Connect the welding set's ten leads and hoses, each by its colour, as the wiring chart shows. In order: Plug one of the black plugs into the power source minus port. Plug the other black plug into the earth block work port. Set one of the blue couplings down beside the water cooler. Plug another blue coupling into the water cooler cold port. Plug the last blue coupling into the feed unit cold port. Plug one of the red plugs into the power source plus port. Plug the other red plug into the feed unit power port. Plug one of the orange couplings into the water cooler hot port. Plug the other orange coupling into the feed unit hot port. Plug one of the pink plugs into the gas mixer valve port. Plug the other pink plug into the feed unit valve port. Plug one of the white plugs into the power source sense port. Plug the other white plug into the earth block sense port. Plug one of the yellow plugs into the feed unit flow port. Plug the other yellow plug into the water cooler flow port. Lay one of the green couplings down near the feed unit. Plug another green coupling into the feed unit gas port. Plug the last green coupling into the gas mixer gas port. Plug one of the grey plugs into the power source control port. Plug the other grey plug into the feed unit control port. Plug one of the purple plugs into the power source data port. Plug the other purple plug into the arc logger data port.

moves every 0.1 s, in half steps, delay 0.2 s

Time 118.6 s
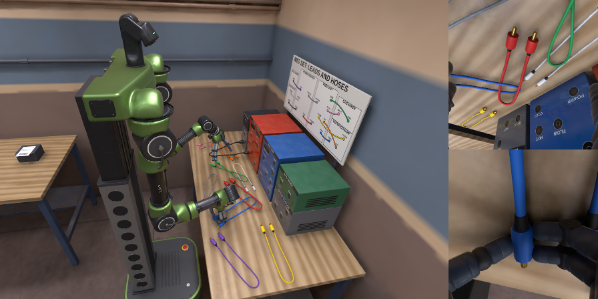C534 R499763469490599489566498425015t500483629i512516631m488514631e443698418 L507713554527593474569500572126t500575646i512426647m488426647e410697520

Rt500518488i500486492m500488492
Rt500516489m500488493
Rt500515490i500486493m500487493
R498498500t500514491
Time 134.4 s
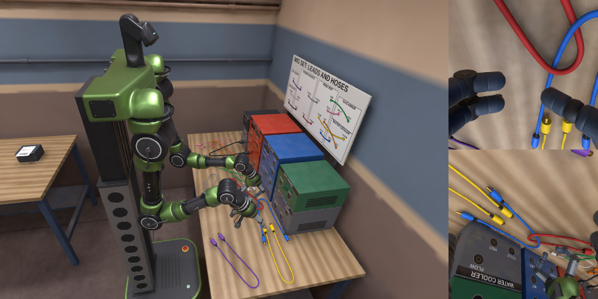C534 R535708421518593533411500546126t500425645i512574647m488574647e434697412 L549743488500599484600500500030t500524629i512477631m488477631e448695514

B499443499
B500442500
B500444500
B500449500
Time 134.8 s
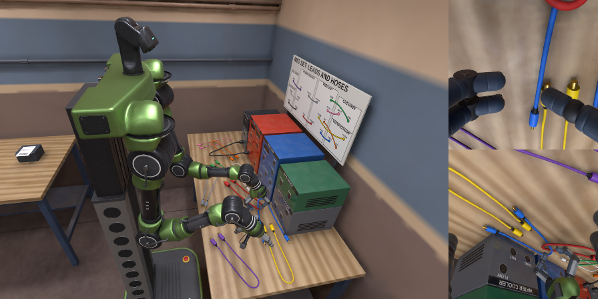C534 R539708396518592534411500546126t500425645i512574647m488574647e438697388 L554743463500599484600500500030t500524629i512477631m488477631e453695490

B500457500
B500467500
B500479499
B500491500
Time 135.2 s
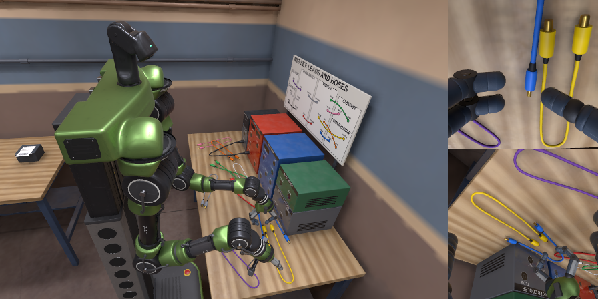C534 R543708375517592534411500546126t500425645i512574647m488574647e442697369 L558743442500599485600500500030t500524629i512477631m488477631e456695471

hold
hold
hold
hold
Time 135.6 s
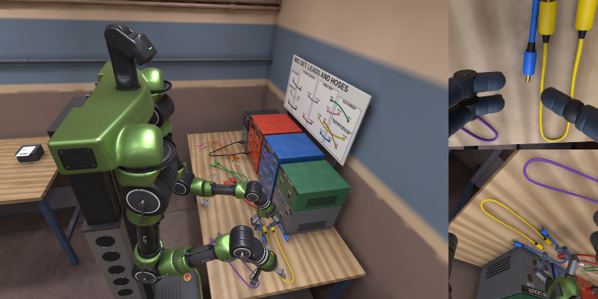C534 R544708372517593534411500546126t500425645i512574647m488574647e442697367 L558743440500599484600500500030t500524629i512477631m488477631e457695469

hold
hold
hold
hold
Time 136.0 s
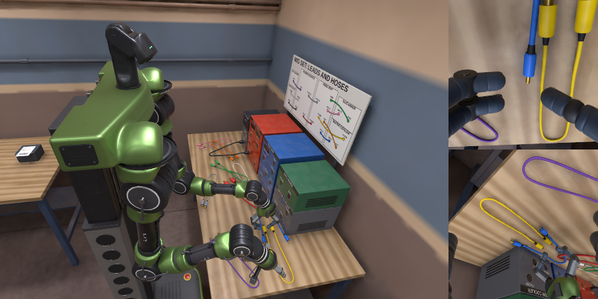C534 R544708371517592534411500546126t500425645i512574647m488574647e442697367 L559743439500599484600500500030t500524629i512477631m488477631e457695469

L498504502
L498512498i500501500m500501500
L500524494500498500500
L502538492
